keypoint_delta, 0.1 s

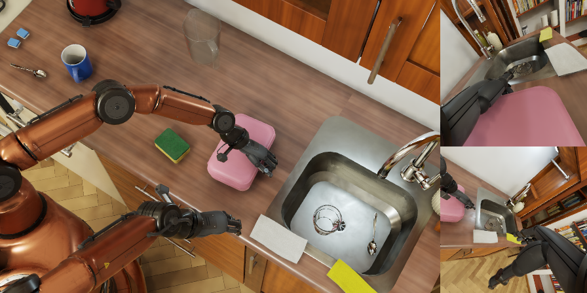R -49 1227 350, 0 100 0, 98 0 20, 81, tips 13 -10 103, 18 89 104, 3 89 105, -11 90 102. L 60 1506 597, -2 93 -37, -100 0 5, 0, tips 54 -80 67, 20 -67 88, 4 -71 93, -12 -66 89. Camera 2437, -3 91 41, 100 3 0

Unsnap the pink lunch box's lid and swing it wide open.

R500500500 L498493500500500500500500500t499499500i500500500m500500500r500500500
